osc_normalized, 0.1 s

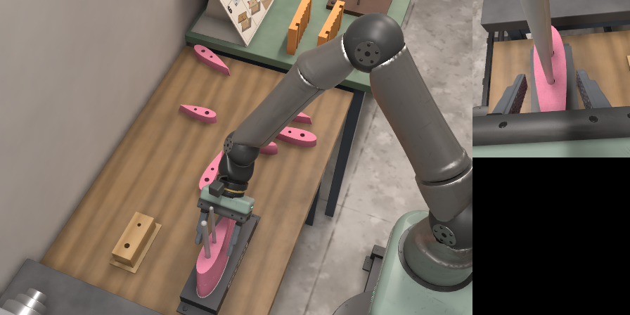R 492 152 891, 0 71 -71, 100 0 1, 64. Base. Camera 221 639 1985, 24 -53 -81, -92 -38 -2

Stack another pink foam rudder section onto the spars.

[0.002, -0.016, 0.016, 0.000, 0.000, 0.000, -0.16, 0.000, 0.000, 0.000]
